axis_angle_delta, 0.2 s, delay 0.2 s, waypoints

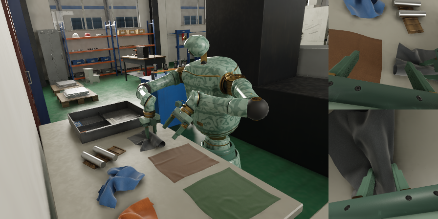R 519 -4 27, 0 0 -100, -100 0 0, 35. L 510 186 117, 69 -18 -70, -12 -98 13, 100. Base. Camera 1020 1025 570, -48 -82 -32, -85 52 -7

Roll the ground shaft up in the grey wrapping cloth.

right position: -2.0 0.0 -0.3; rotation: 0.79 0.61 0.09 0.5; gripper: 2.6
left position: 0.0 0.0 0.0
base: 0.0 0.0 0.0
